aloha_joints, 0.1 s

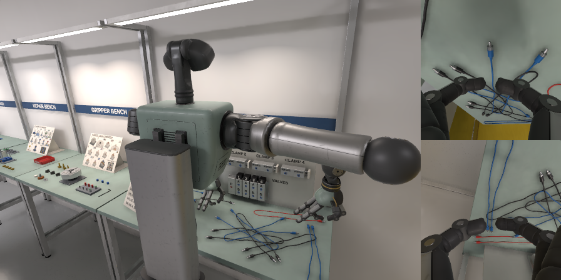R joints 86 114 -101 136 -73 -10 0, 243 -469 218, 8 3 -100, -35 94 0, 11, tips 0 -15 129, 23 102 130, 0 13 130, -23 102 130. L joints 74 32 -112 112 -53 -11 -38, 344 49 87, -16 -27 -95, 92 -39 -4, 12, tips 0 15 129, 23 -103 129, 0 -14 130, -23 -102 129. Torso joints 924. Base. Camera -594 -458 793, 83 47 -31, 48 -88 -5
[1.297, 0.551, -1.950, 1.958, -0.922, -0.192, -0.669, 0.09, 0.000, 0.015, 0.129, 0.023, -0.103, 0.129, 0.000, -0.014, 0.130, -0.023, -0.102, 0.129, 1.494, 1.990, -1.770, 2.373, -1.271, -0.175, -0.007, 0.09, 0.000, -0.015, 0.129, 0.023, 0.102, 0.130, 0.000, 0.013, 0.130, -0.023, 0.102, 0.130, 0.924, 0.000, 0.000, 0.000]

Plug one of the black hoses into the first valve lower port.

[1.286, 0.577, -1.920, 1.943, -0.916, -0.200, -0.565, 0.09, 0.000, 0.015, 0.129, 0.023, -0.103, 0.129, 0.000, -0.015, 0.130, -0.023, -0.102, 0.130, 1.494, 1.990, -1.770, 2.373, -1.271, -0.175, -0.007, 0.09, 0.000, -0.015, 0.128, 0.023, 0.104, 0.129, 0.000, 0.013, 0.130, -0.023, 0.104, 0.129, 0.924, 0.000, 0.000, 0.000]
